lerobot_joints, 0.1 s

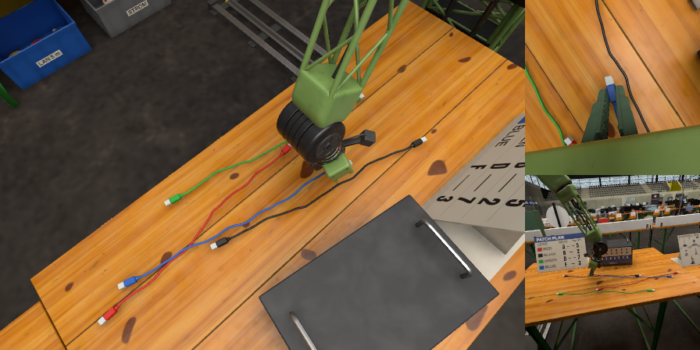R joints -9 60 96 16 47 -165, 807 164 32, -39 15 -91, 34 94 0, 13. Torso joints 830. Base. Camera 1148 318 726, -25 -34 -91, -75 66 -4
{"j1.pos": -8.7, "j2.pos": 60.2, "j3.pos": 95.7, "j4.pos": 16.2, "j5.pos": 47.3, "j6.pos": -164.8, "grip.pos": 12, "t1.pos": 830.0, "forward.pos": 0.0, "left.pos": 0.0, "turn_left.pos": 0.0}

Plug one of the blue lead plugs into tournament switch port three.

{"j1.pos": -8.6, "j2.pos": 58.4, "j3.pos": 97.4, "j4.pos": 17.9, "j5.pos": 47.2, "j6.pos": -162.5, "grip.pos": 6, "t1.pos": 829.9, "forward.pos": 0.0, "left.pos": 0.0, "turn_left.pos": 0.0}
